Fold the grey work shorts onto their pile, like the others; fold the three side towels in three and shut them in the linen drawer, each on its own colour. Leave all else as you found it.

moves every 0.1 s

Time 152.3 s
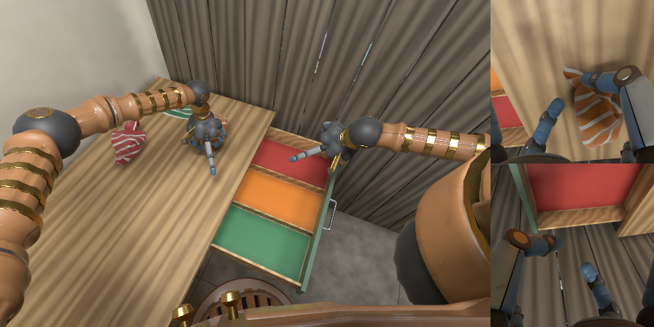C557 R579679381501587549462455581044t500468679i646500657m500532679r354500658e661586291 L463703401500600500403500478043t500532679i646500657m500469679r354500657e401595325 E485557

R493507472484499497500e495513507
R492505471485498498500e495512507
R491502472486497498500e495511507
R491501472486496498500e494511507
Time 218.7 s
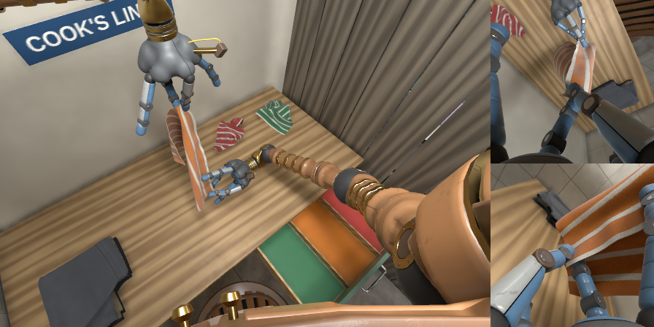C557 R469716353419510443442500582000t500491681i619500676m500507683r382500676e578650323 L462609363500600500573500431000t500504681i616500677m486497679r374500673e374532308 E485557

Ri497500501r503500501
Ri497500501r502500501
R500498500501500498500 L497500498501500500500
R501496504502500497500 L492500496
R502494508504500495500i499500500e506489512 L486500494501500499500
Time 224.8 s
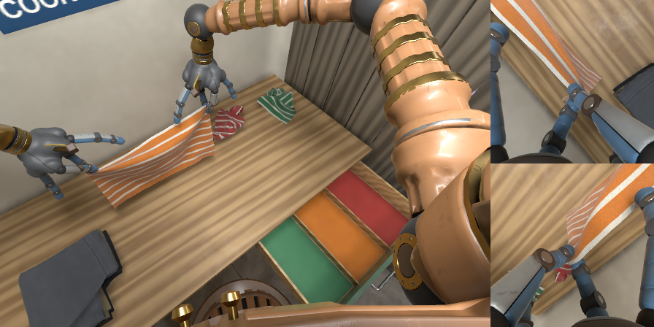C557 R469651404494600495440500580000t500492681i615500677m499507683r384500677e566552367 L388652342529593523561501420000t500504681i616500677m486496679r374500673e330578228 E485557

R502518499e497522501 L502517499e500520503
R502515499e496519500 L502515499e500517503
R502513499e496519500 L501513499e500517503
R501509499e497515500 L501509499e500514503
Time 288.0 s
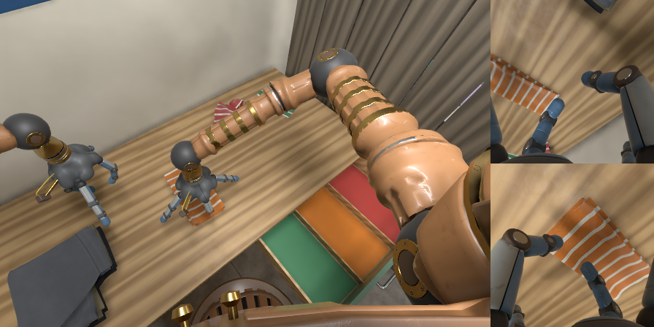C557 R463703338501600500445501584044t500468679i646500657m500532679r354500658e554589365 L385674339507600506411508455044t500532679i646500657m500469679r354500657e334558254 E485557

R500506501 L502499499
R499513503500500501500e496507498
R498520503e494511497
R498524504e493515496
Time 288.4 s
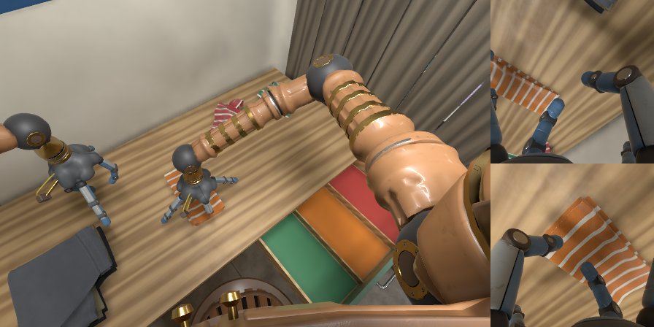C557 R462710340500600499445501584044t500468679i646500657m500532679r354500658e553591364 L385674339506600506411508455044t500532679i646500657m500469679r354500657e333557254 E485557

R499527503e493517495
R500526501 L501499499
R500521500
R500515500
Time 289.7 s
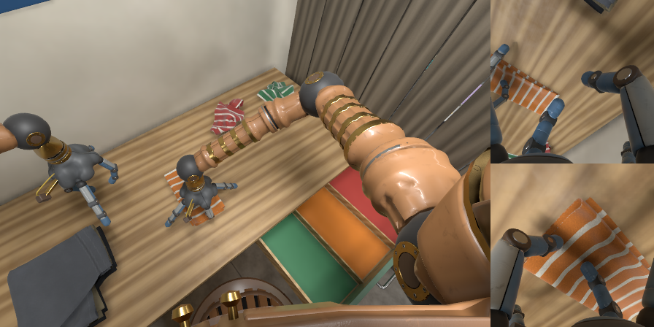C557 R462723341500600499445500584044t500468679i646500657m500532679r354500658e550601361 L385674339507600506411508455044t500532679i646500657m500469679r354500657e334557254 E485557

R501502499
hold
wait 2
R501501499
R501502499
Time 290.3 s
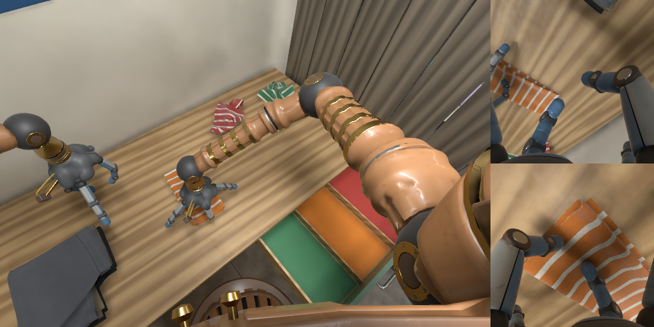C557 R461724341500600499445500584043t500469678i646500657m500532679r354500658e550601361 L385674339506600506411508455044t500532679i646500657m500469679r354500657e333558254 E485557

hold
R501502500t500499501
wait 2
Rm499500501
hold
Rt500498501
R502502499
Rt500502500m500497500
Rt500505500m500495500
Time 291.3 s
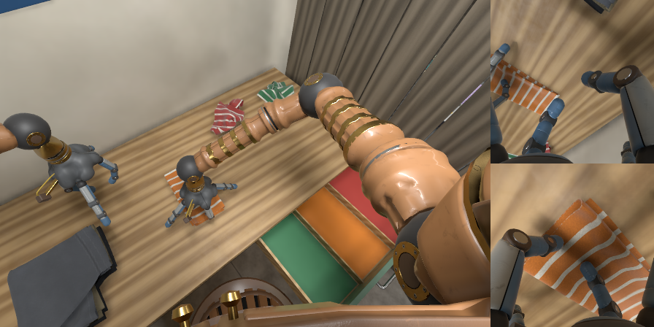C557 R461724341500600499445500584042t500469679i646500657m500531679r354500658e550602361 L385674339507600506411508455044t500532679i646500657m500469679r354500657e333558254 E485557

Rm500495500
Rt500505500m500495500
Rt500504500m500495500
Rt500504500m500495500
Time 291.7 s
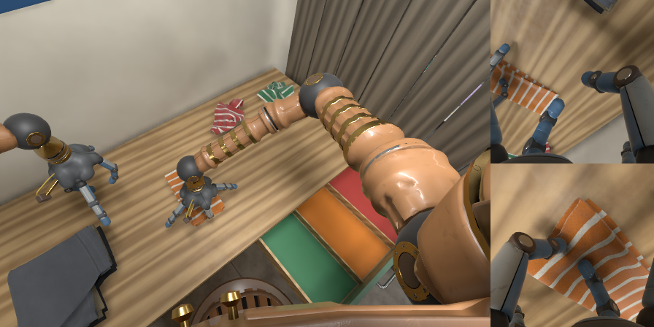C557 R461724341500600500445500584031t500475679i646500657m500526679r354500658e550602361 L385674339506600506411508455044t500532679i646500657m500469679r354500657e333558254 E485557

Rt500505500m500495500
Rt500505500m500495500
Rt500505500m500494500
R502503499t500505500m500494500
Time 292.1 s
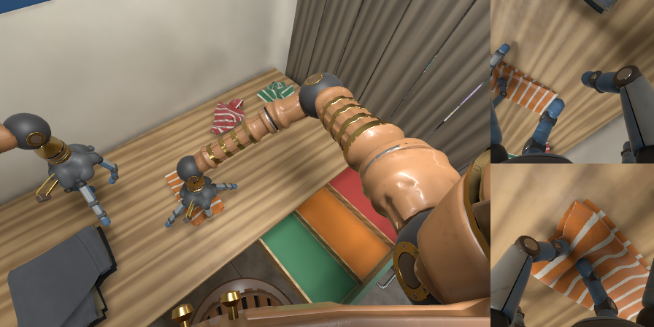C557 R461724341500600500445500584021t500480679i646500657m500521679r354500658e550601361 L385674339506600506411508455044t500532679i646500657m500469679r354500657e333558254 E485557

Rt500505500m500494500
R502502499t500506500m500500499
Rt500506499m500501499
Rt500504497i499500501m500492496
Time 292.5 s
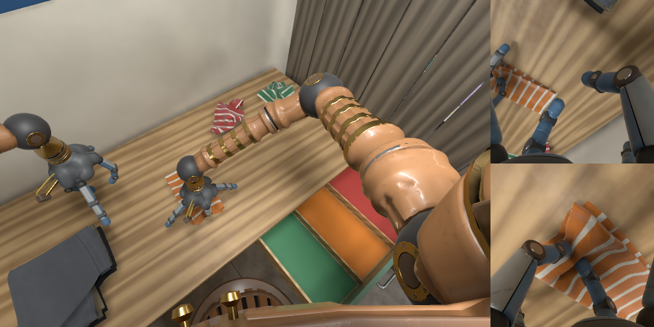C557 R461724341500600500445500584014t500485680i646500657m500520679r354500658e550601361 L385674339506600506411508455044t500532679i646500657m500469679r354500657e333558254 E485557

Rt500507495i495500504m500485494r504500503
Rt500509494i493500506m500481491r508500507
Ri492500506r508500506
Ri492500506r508500506
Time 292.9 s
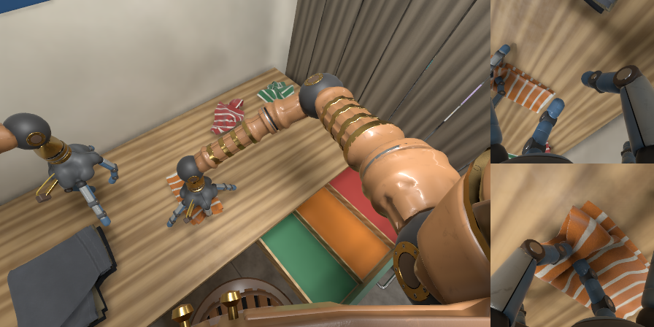C557 R461724341500600500445500584003t500487678i639500663m501510675r361500663e550602361 L385674339507600506411508455044t500532679i646500657m500469679r354500657e334558254 E485557

Ri492500506m499491495r508500506
Ri492500505r508500505
Ri492500505r508500505
Ri492500505r508500505
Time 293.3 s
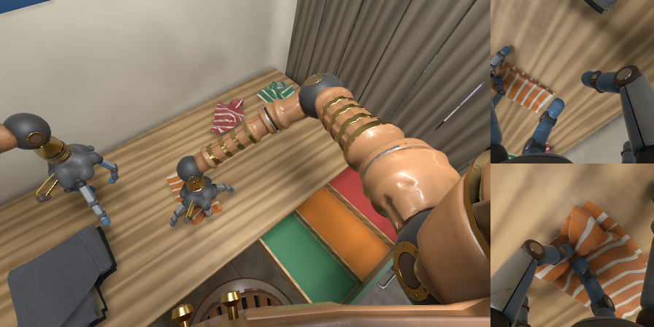C557 R461724341500600500445500584001t500488677i629500670m501509675r371500670e550602361 L385674339506600506411508455044t500532679i646500657m500469679r354500657e333557254 E485557

R501498500i492500505r508500505
R501494501i491500505r508500504
R501489502r504500502
R500485503i496500502r503500501
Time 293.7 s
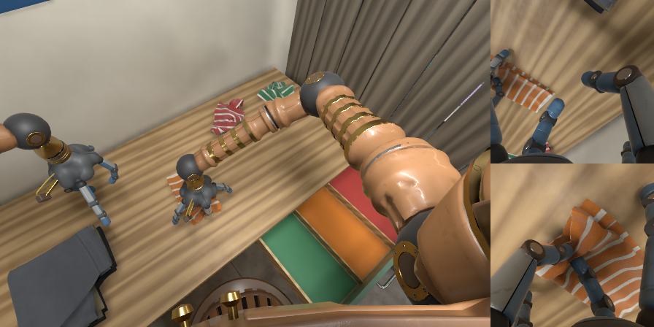C557 R462722342500600500445500584001t500488677i620500676m501508674r380500675e551600361 L385674339507600506411508455044t500532679i646500657m500469679r354500657e334557254 E485557

R499484502i497500501m499493496r503500501
R499484501i497500501
R499484501r503500501e497489503
R499485501
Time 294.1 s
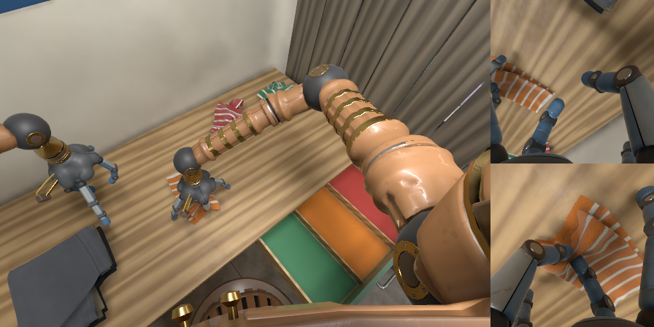C557 R461715343500600500445500584001t500488677i616500677m501508674r383500677e551596363 L385674339506600506411508455044t500532679i646500657m500469679r354500657e333558254 E485557

R499488500
R500491500
hold
hold
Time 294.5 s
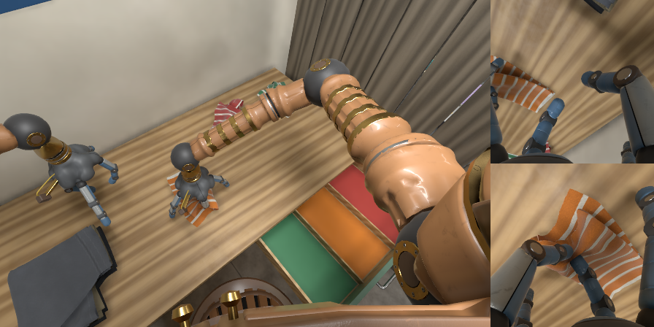C557 R460711343500600500445500584001t500488677i616500677m501508674r385500677e552594363 L385674339507600506411508455044t500532679i646500657m500469679r354500657e334558254 E485557

hold
R501499500
hold
R501501499
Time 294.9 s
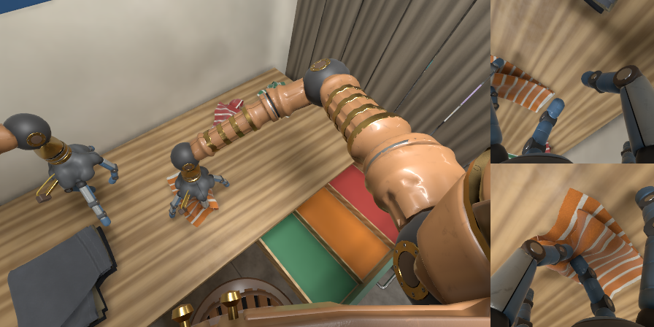C557 R460711343500600500445500584001t500488677i616500677m501508674r385500677e552594363 L385674339507600506411508455044t500532679i646500657m500469679r354500657e334558254 E485557

R502504498
R503509497
R503514497501500500500
R503517497e495510497
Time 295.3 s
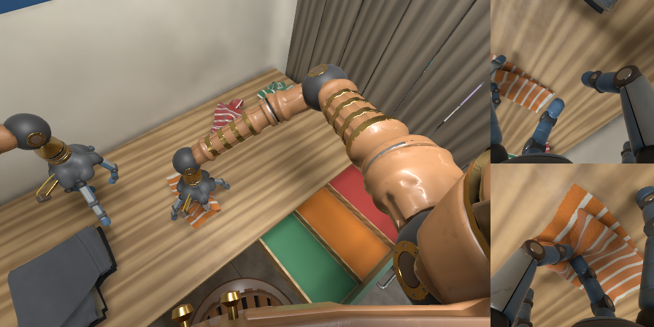C557 R461716343500600500445500584001t500488677i616500677m501508674r385500677e551597362 L385674339506600506411508455044t500532679i646500657m500469679r354500657e333558254 E485557

R502517496e495510497
R502514497e497509497
R503510498
R502506498
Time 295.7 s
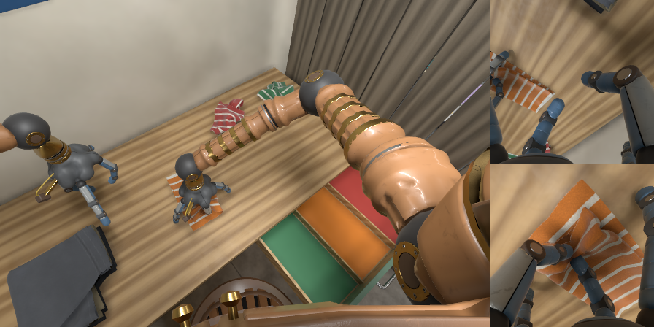C557 R461722342500600500445500584001t500488677i616500677m501508674r385500677e550600361 L385674339506600506411508455044t500532679i646500657m500469679r354500657e334557254 E485557

hold
R501500499
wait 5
R501500500
hold
R501501499
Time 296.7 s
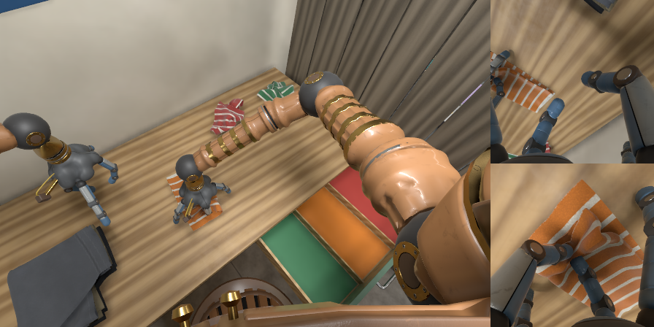C557 R461722342500600500445500584001t500488677i616500677m501508674r385500677e550601361 L385674339507600506411508455044t500532679i646500657m500469679r354500657e334557254 E485557

hold
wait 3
R501500499
R501501499
hold
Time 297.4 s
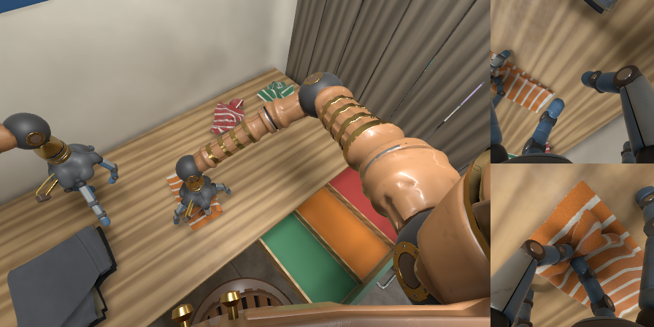C557 R461723342500600500445500584001t500488677i616500677m501508674r385500677e550601361 L385674339506600506411508455044t500532679i646500657m500469679r354500657e334557254 E485557

R502500500
R502500500
R501501499
hold
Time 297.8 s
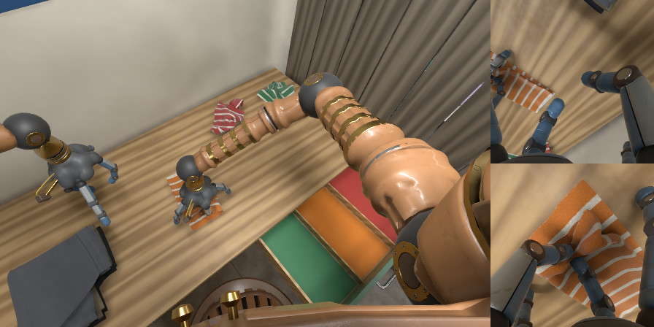C557 R461724342500600500445500584001t500488677i616500677m501508674r385500677e550602361 L385674339506600506411508455044t500532679i646500657m500469679r354500657e333557254 E485557

hold
hold
R500500501t500505497i504500498m499496498r495500498
R499499503t500498499i516500491m499504501r483500491
R498499504t500492501i524500486m499512504r480500488
